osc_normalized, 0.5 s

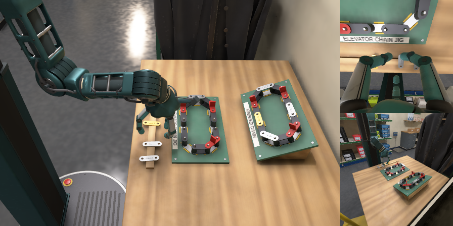R 413 -59 61, 1 1 -100, -52 -85 -1, 54, tips 0 -19 152, 17 10 152, -58 33 153. Base. Camera 398 -681 752, 4 71 -70, 100 -5 1

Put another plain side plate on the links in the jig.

[-0.083, -0.077, -0.126, 0.008, 0.007, 0.000, 0.27, 0.000, 0.000, 0.000, 0.000, 0.000, 0.000, 0.000, 0.000, 0.000, 0.000, 0.000, 0.000]
